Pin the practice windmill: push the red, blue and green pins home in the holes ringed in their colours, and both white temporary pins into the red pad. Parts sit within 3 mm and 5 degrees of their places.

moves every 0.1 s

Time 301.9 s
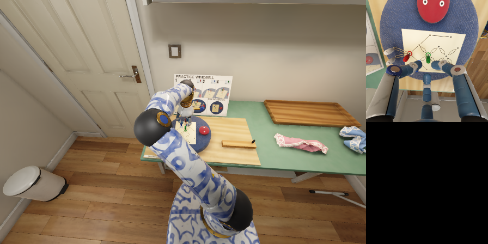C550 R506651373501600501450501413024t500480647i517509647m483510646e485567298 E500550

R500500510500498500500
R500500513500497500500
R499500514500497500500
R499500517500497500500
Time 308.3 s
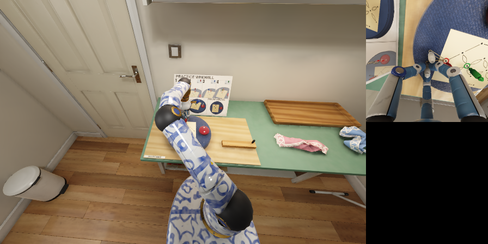C550 R505664398501600501465501406009t500488646i511506647m489506646e492584320 E500550

R500497500
R500497500
R501497500
R501497500
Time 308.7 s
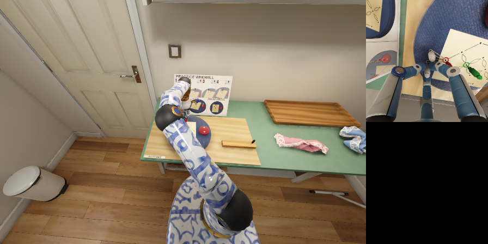C550 R505662398501600501465501406008t500488646i511506647m489506646e492583320 E500550

R501495500
R500493501
R500491501
R501491500
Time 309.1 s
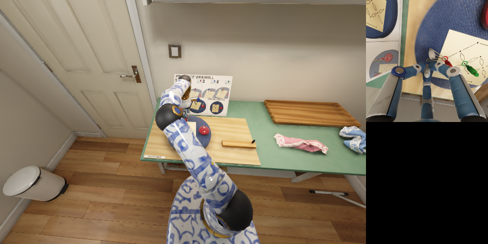C550 R505660399501600501465502406008t500488646i511506647m489506646e492582320 E500550

R501491499
R500491499
R499488500
R499486500
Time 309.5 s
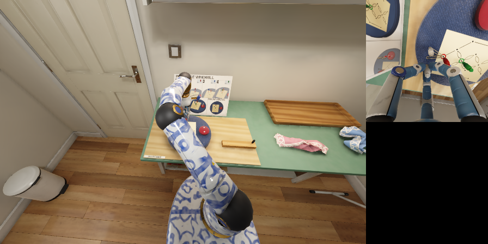C550 R505655398501600501465502406008t500488646i511506647m489506646e493580319 E500550

R500484500
R500482500
R501482499499500500500
R500481499
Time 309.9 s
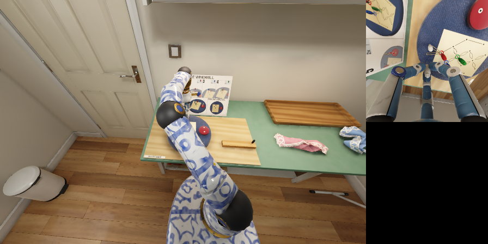C550 R505648398501600501465501406008t500488646i511506647m489506646e494577318 E500550

R500481500
R500482500
R500485500
R500488500
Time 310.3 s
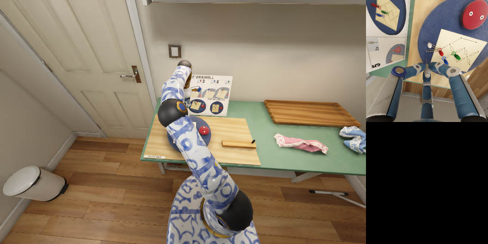C550 R505640398501600501465501406008t500488646i511506647m489506646e496575318 E500550

R500494500
R500498500
hold
hold
R501500500
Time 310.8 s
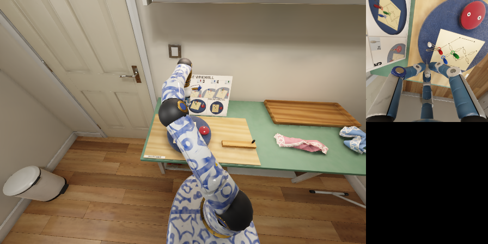C550 R505639398501600501465501406008t500488646i511506647m489506646e496575318 E500550

R502500499
R504500497
R505500495
R507500492
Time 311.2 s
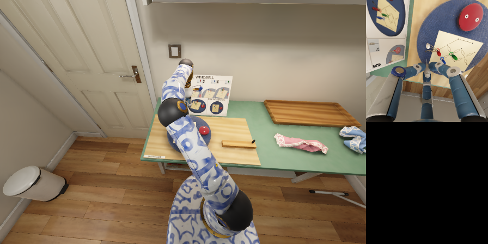C550 R506639397501600501465501406008t500488646i511506647m489506646e496574317 E500550

R509499490e495495492
R510499489
R511500488
R513501487
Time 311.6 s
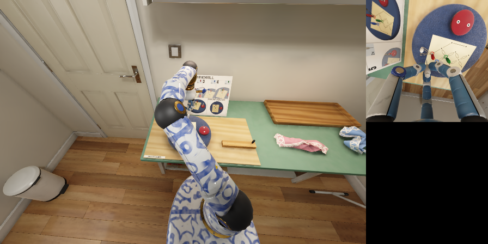C550 R511639392501600501465501406008t500488646i511506647m489506646e495571313 E500550

R514500486
R515499486
R515499485
R514499484
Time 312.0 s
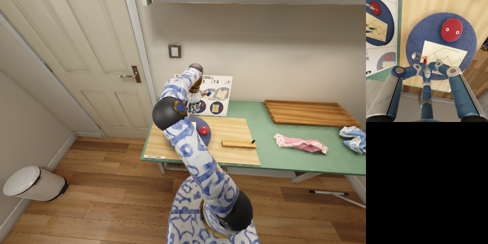C550 R517639385501600501465501406008t500488646i511506647m489506646e494567309 E500550

R515499483i495496497m504497498
R516500484
R517500484
R517500484
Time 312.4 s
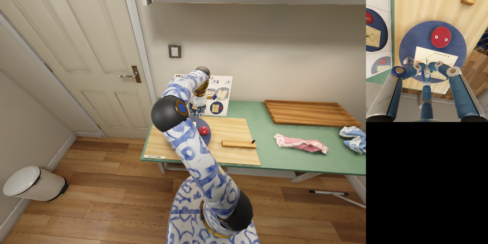C550 R524639378501600501465501406008t500488646i511506647m489505646e495562305 E500550

R516500484
R514501485
R514502487
R513504488
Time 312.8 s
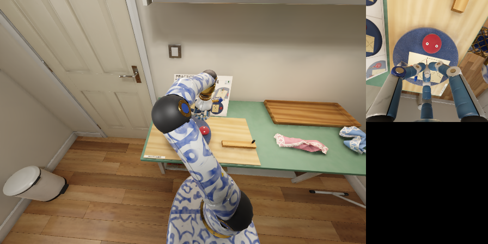C550 R531640372501600501465501406008t500488646i511506647m489505646e497558302 E500550

R512506488
R510507488
R510508490
R509509492
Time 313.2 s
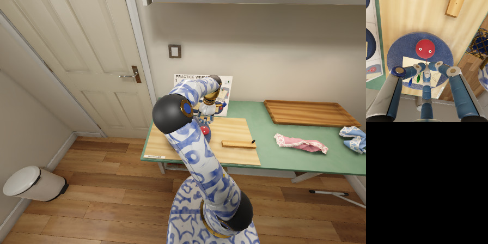C550 R535643367501600501465501406008t500488646i511506647m489505646e498557300 E500550

R507509494
R504508495
R502507497
R501507498
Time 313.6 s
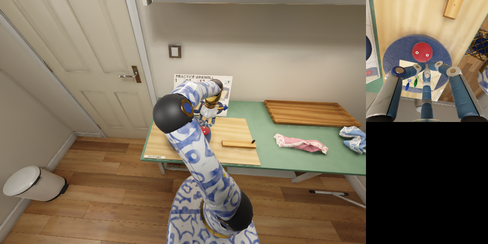C550 R537647366501600501465501406008t500488646i511506647m489505646e498557300 E500550

R500506499
R500504500
R500503500
hold
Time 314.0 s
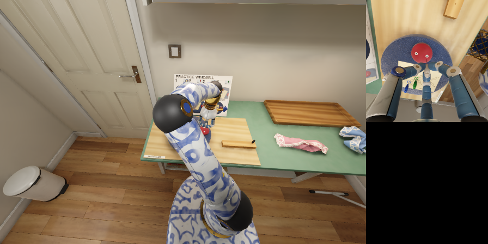C550 R537649365501600501465501406008t500488646i511506647m489505646e498558301 E500550

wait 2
R501501500
R501502500
R501503500
R501504500
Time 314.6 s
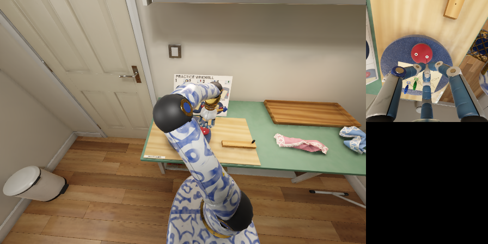C550 R537650365501600501465501406008t500488646i511506647m489505646e498558302 E500550

R501505500
R500505499
R500505499
R500505500
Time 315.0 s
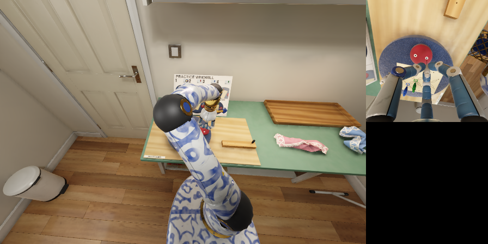C550 R537652365501600501465501406008t500488646i511506647m489505646e498559302 E500550

R501504501
hold
hold
hold
R499500499
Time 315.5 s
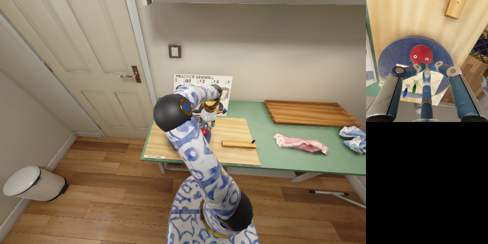C550 R537653365501600501465501406008t500488646i511506647m489505646e497559303 E500550

R498501499
R498501499
R499501500
R500501500
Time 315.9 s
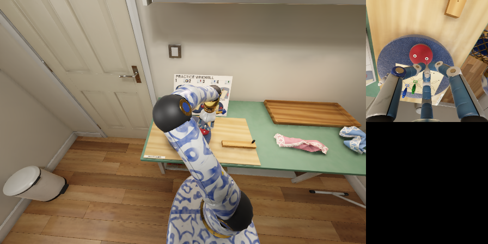C550 R537654365501600501465501406008t500488646i511506647m489505646e497559303 E500550

R500502500
hold
R500501500
hold
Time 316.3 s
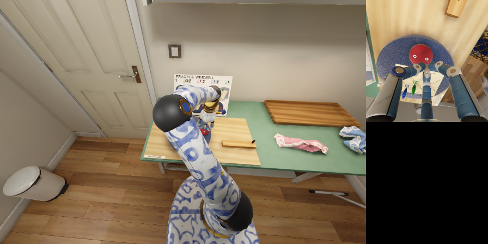C550 R537654365501600501465501406008t500488646i511506647m489505646e497559303 E500550

R500501500
hold
R501501500
R501501500
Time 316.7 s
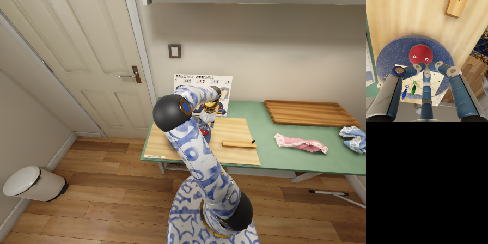C550 R537655365501600501465501406008t500488646i511506647m489505646e497559303 E500550

R500501501
R500501501
R500501500
hold
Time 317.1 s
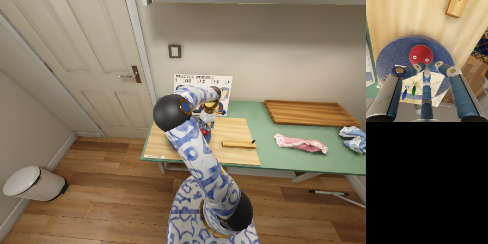C550 R537655365501600501465501406008t500488646i511506647m489505646e497560304 E500550

R500501500
R501502500
R501502500
R500502500
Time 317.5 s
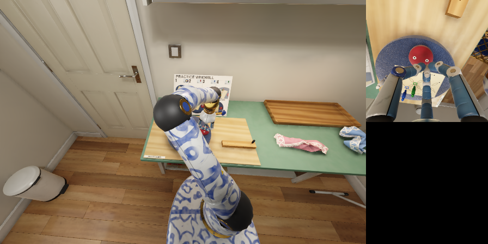C550 R537656365501600501465501406008t500488646i511506647m489505646e497560304 E500550

R500502500
hold
R500501500
R500502500
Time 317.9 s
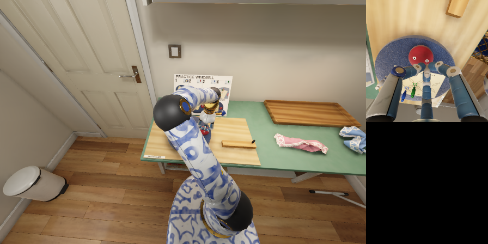C550 R537657365501600501465501406008t500488646i511506647m489505646e497560304 E500550

R500502500
R500502500
hold
R500502500
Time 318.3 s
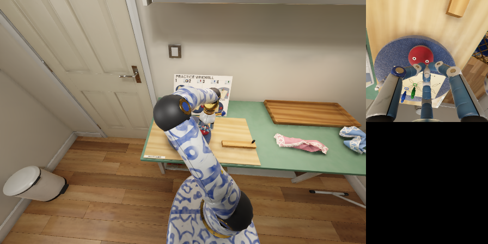C550 R537657365501600501465501406008t500488646i511505647m489505646e497560304 E500550

R501502500
R501502500
R500502500t500505498i495496497m505497497
R500502500i495495497m506497497
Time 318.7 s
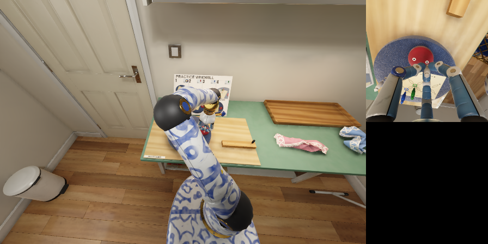C550 R537658365501600501465501406008t500488646i511505646m489505646e497561305 E500550

R500502500i495496497m505497497
Rt500504499i496497498m504498498
R500501500
Rt500504498
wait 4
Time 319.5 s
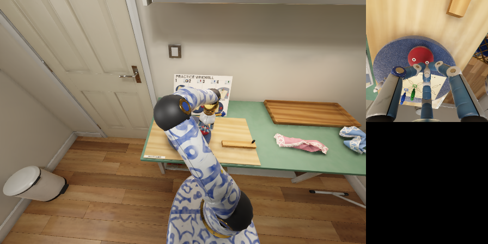C550 R537658365501600501465501406008t500488646i511505647m489506646e497561305 E500550

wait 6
R500501499
hold
R500501500
hold
